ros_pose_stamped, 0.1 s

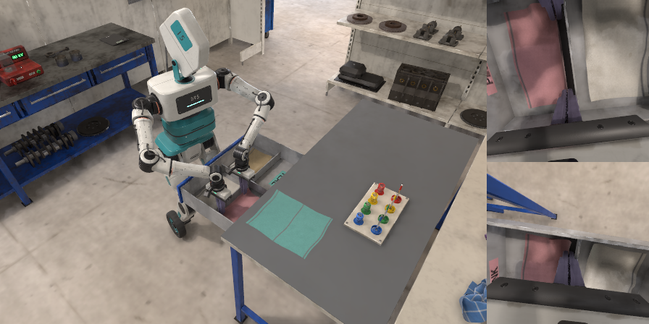R 514 -124 718, 6 2 -100, -97 -22 -6, 2. L 476 48 717, 6 1 -100, -97 -22 -6, 2. Base. Camera 1466 -680 2052, -59 44 -67, 61 79 -2
right_pose: {position: {x: 0.5141, y: -0.1242, z: 0.7182}, orientation: {x: -0.781, y: 0.624, z: -0.019, w: 0.025}}
right_gripper: {position: 0.0020}
left_pose: {position: {x: 0.4765, y: 0.0478, z: 0.7167}, orientation: {x: -0.780, y: 0.625, z: -0.020, w: 0.022}}
left_gripper: {position: 0.0019}
base: {forward: 0.0000, left: 0.0000, turn_left: 0.000}

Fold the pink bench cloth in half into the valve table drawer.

right_pose: {position: {x: 0.5117, y: -0.1252, z: 0.7181}, orientation: {x: -0.781, y: 0.624, z: -0.015, w: 0.020}}
right_gripper: {position: 0.0019}
left_pose: {position: {x: 0.4736, y: 0.0476, z: 0.7167}, orientation: {x: -0.780, y: 0.625, z: -0.015, w: 0.018}}
left_gripper: {position: 0.0013}
